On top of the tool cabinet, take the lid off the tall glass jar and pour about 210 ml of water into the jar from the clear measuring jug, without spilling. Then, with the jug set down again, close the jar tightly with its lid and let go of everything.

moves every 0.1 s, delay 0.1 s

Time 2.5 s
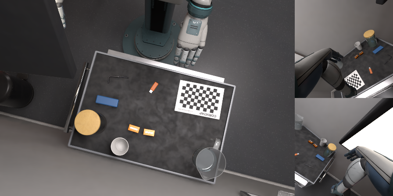C583 R445674336499600500477500403093t515490622i521603619m504605623r487605619l472601598e424682422 L530690313500600499522501597093t515510622i521397619m504395623r487394619l472398598e602685374

hold
Rt500498500i500502499
Rt500491498i500510495m500506497r500503499
Rt500482493i500519488m500512493r500507496l499506496
Rt501478486i500522484m500519487r500519488l498513490
Rt499483487i500515487m500518486r500520485l497519482
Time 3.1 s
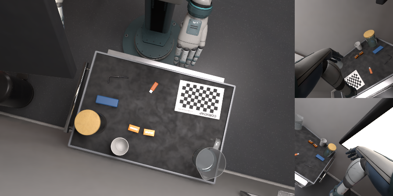C583 R445674336499600500477500403093t515473616i521621609m504617616r487614615l471608594e424682422 L530690313500600499522501597093t515510622i521397619m504395623r487394619l472398598e602685374

Rt498490490i500509490r500516487l497516482
Rt500496495m500508492r500507493
Rr500505495
Rl500501498
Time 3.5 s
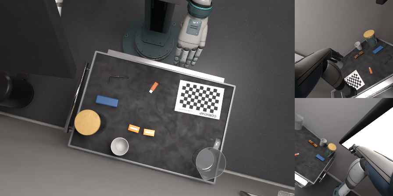C583 R445674336499600500477500403093t515463606i521630599m504631604r487630602l468624577e424682422 L530690313500600499522501597093t515510622i521397619m504395623r487394619l472398598e602685374

Rt500500499 Lt500502500i500498499m500499500
Rr500501499 Lt500509498i500490495m500494497r500497499l500499500
Lt498518493i500480488m500485491r500491495l499494496
Lt500522487i500476482m500479485r500480487l499489492
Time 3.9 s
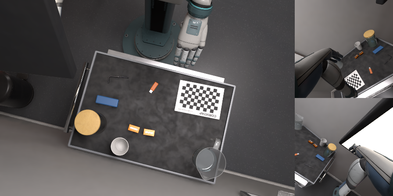C583 R445674336499600500477500403093t515463605i521630599m504632603r487632600l468624576e424682422 L530690313500600499522501597093t515519620i521386614m504388620r487391618l471397597e602685374

Lt502518486i500485486m500481485r500480485l498484485
Lt500510490m500490491r500486488l498485485
Lt500504495i500497496m500494494r500495494
Lt499501498i500498498r500495495
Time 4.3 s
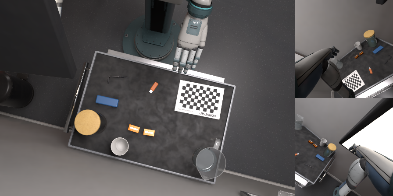C583 R445674336499600500477500403093t515463605i521630599m504632603r487632599l468624576e424682422 L530690313500600499522501597093t515537606i521371600m504370605r487371603l469379581e602685374

Rt500501500i500499501m500499501r500498501l501499502 Lt500499499i500501501m500500499r500499499
R501503499t500509508i500488511m500488511r500488511l503491511 L503503498499498501500t500496502i500505505m500505505r500503503l501502502
R501507498500499501500t500511510l503491511e495504498 L508508494496495504500t500496503i500505505m500505505e513512494
R502512496500498503500t500512508i500489509m500489509r500489509l503492510e490508495 L513514490494491506500t500499501i500501501m500499500e521522490
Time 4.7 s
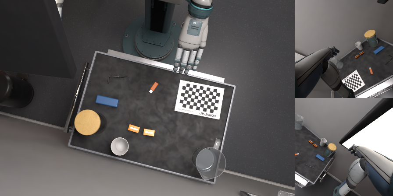C583 R445675336499600500478500402093t515470611i521622607m504623611r487623608l470617585e423682421 L531691312497600497519504598093t515534607i521374603m504373607r487372604l469380582e605688373

R504517494500497504500t501507505i500496502m500497501l501496504e487510494 L518518486492489508500t500492505i500504502m500502500e524526491
R505523492500497505500t501517508i500492504m500495502e485513492 L519520485491488508500t500500499i500502501m500501501e525526496
R506527491500496505500t500501500i500499501m500499501e483516489 L519520486491487508500t500496503i500504503m500504502
R505530491499495506500t500505502i500498501m500499501e483519486 L518520486491487509500t500501499i500499500m500501501l500501502e521525500
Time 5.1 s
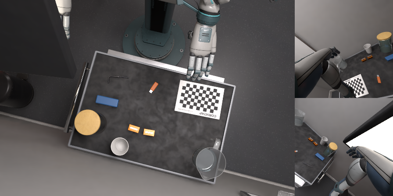C583 R447685332492600500483498401093t515483619i521614612m504617615r487618612l471613589e416688418 L539699305487598482500518598093t515531609i521377605m504374608r487373605l470380582e616699371

R505532491499495507500t501515505i500492503m500495502e484519487 L518521486491487509500e519528498
R506533490500496507500t500496497i500501499m500500501e488515490 L519521485491487508500l500500501e517527499
R508533489500495506500t500499499i500499501m500498501 L519520485491487508500l500499499
R508532488500495507500t499488494i500506498m500503499 L519521485491487509500
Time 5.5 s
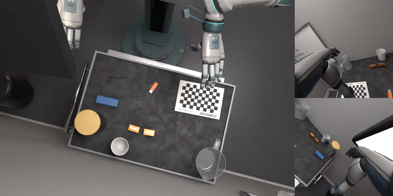C583 R450701327480598498492496400093t515484619i521613612m504616616r487618612l471613589e411695413 L548709297479591463474531592093t515531609i521375605m504374608r487373605l470380583e624710371

R507530487499495507500 L518521487492487508500
R508530484499494507500 L518522486492487508500
R508529481499494508500e499507486 L518521485491487508500
R509528478500494508500e503503484 L518521485491487509500
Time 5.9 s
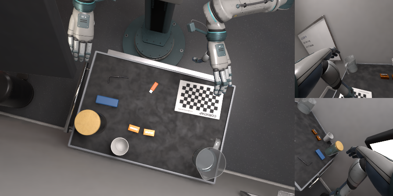C583 R452712321471595494500494400093t514478616i521616611m504617615r487618612l471613589e410698409 L555717292476583449455537581093t515531609i521375605m504374608r487373605l470380582e629720373

R510524477500494508500 L518521485491487509500
R511521475499494508500 L518521486491487508500
R511519474499494508500 L517521486491487508500
R510517472499494508500 L517521485491487508500
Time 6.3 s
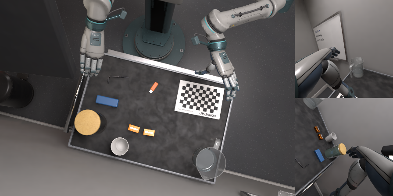C583 R457722310460591491510495401093t514478616i521616611m504618615r487618612l471613589e413697401 L563726285477572434436540565093t515531609i521375605m504374608r487373605l470380582e631727374

R510515470499494508500 L517522485491487508500
R510513469499494508500 L518522485491487509500
R511511469499494508500e514505475 L518521485491487509500
R511510468498494508500e515507475 L518521485491487509500
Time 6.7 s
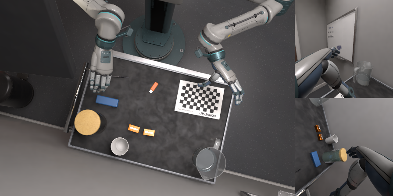C583 R461728297450585486520496402093t514478616i521616611m504618615r487618612l471613589e420698390 L571735278483559421419538546093t515531609i521375605m504374608r487373605l470380582e631730373

R509510467498494508500e515506477 L517521484491487508500
R505510469499494507500e514506479 L516521485491487508500
R503510469499495507500e513508481 L517522485491487509500
R499509471499496506500e512509483 L516522485491487509500
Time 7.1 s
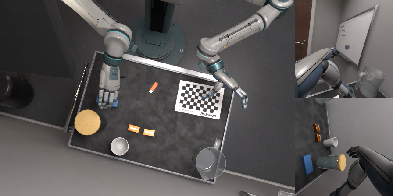C583 R464732281441578480529497404093t514478616i521616611m504618615r487618612l471613589e427701380 L580745270494544410407530521093t515531609i521375605m504374608r487373605l470380582e629730369

R497507474499496505500e509509486 L517521484491487508500
R494505476499496505500 L516521484491487508500
R492505476499497504500 L515521485491487509500
R490505476499497503500 L513523485491487509500
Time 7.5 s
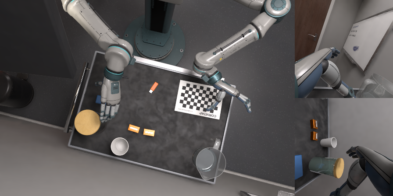C583 R462734271437575477533499406093t514478616i521616611m504618615r487618612l471613589e431705375 L587752264505532406402521502093t515531609i521375605m504374608r487373605l470380582e624728361

R489505477499497503500 L511524484491487509500
R489505480499498503500 L508524484492487508500
R491504484499498503500e504509492 L505525484492487508500
R493502488 L503522486493489507500
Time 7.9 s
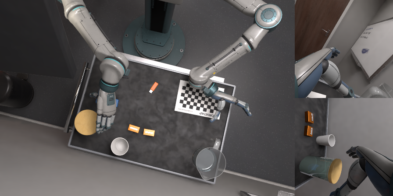C583 R458736262435571474537500407093t514478616i521616611m504618615r487618612l471613589e433708371 L591763256521521404402507480093t515531609i521375605m504374608r487373605l470380582e614728351

R495501491500499501500 L502516490495492506500
R497501496 L502509495497495503500
R499500499 L501503499499498501500
hold
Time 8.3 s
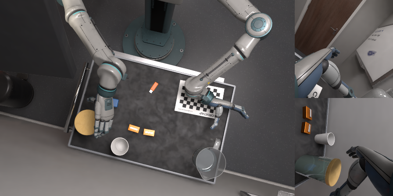C583 R456737260434571474538500407093t514478616i521616611m504618615r487618612l471613589e435709370 L592768254528517405404500472093t515531609i521375605m504374608r487373605l470380582e609730346

hold
R500501500 L500500499
R495506498 L498501494
R490512495 L495501488
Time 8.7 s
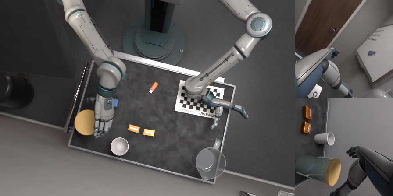C583 R456738259435571474538500407093t514478616i521616611m504618615r487618612l471613589e434710370 L592768253527517405404500472093t515531609i521375605m504374608r487373605l470380582e609730346

R486517493 L492502484
R484520492 L491502482
R487517493 L491502481
R491511495 L492502482
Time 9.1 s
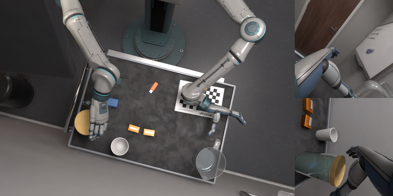C583 R450745256435571474538500407093t514478616i521616611m504618615r487618612l471613589e432713369 L588768245528517405404500472093t515531609i521375605m504374608r487373605l470380582e603731341

R495506498 L494501486
L496500491
L498500496
L499500498
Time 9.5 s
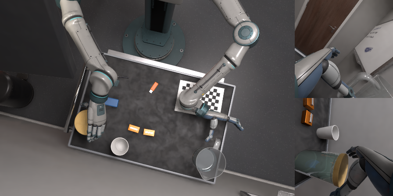C583 R448747256435571474538500407093t514478616i521616611m504618615r487618612l471613589e432714369 L586769240528517405404500472093t515531609i521375605m504374608r487373605l470380582e599733339

hold
hold
Rt501503502i500495504m500495504r500495503l500495504 L508500497
R501500500t501505502m500495503 L516501494
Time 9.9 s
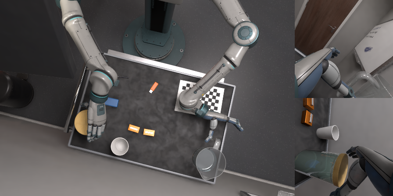C583 R448747256435571474538500407093t515478616i521615612m504617616r487617612l471612590e432714369 L587769240527517405404500472093t515531609i521375605m504374608r487373605l470380582e599733339

Ri500493504m500495503r500496503l500495504 L522502492500501500500
Ri500492504m500495503r500497503l500495504 L523502490500503500500
Rt500502501i500492504r500496503l500495504 L523502486500506500500
Rm500496503r500493504l500495503 L520501483500510500500
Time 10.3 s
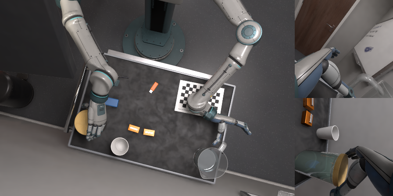C583 R449747256435571474538500407093t515483618i521606618m504610620r487612617l471605596e432714369 L597769235523517404403500477093t515531609i521375605m504374608r487373605l470380582e604735341

Rt500502502m500495503r500492503l501494504 L517500480500514500500
Rt500503502i500500499m500495502r500493502 L516499478500517500500
Rt500504502i500501500m500494501r500494500l500498501 L512500477500518500500
Rt500505502m500495500r500495500l500499501 L509500476500518500500t501501500
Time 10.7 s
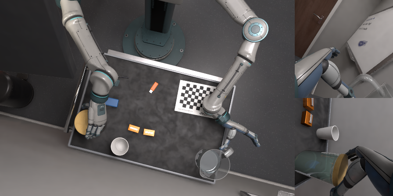C583 R449747256435571474538500407093t515487620i521605618m504604623r488602620l472600599e432714369 L603770225500517402400500500093t515531609i521375605m504374608r487373605l470380582e610738346

Rt500505502m500499500r500495500l500497502 L507499475500518500500
R500500500t500504501m500501500r500495500 L506499474500518500500
Rt500504500r500495500l500497502 L504499474500518500500
Rt500504500r500495500l500496502 L502499474500519500500t500499500
